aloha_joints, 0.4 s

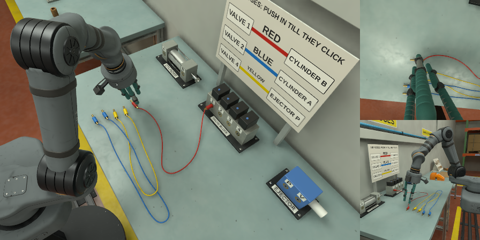R joints 20 -66 19 116 -20 39 -8, 494 195 68, 22 8 -97, 77 -63 12, 34. Torso joints 715. Base. Camera 282 -383 787, 34 45 -83, 82 -56 3
[0.356, -1.149, 0.326, 2.022, -0.355, 0.676, -0.140, 0.26, 0.715, 0.000, 0.000, 0.000]

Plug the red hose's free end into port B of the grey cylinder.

[0.281, -0.979, 0.529, 1.818, -0.241, 0.919, -0.386, 0.26, 0.715, 0.000, 0.000, 0.000]
